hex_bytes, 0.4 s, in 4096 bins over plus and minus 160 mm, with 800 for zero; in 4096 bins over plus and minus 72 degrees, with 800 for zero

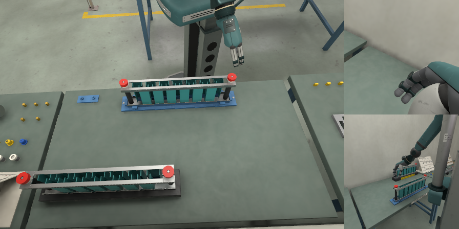R 206 508 527, 33 94 -1, -3 0 -100, 42, tips 14 18 124, 24 76 125, 6 76 125. Base. Camera 773, -4 86 50, 100 4 0

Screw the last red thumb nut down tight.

done
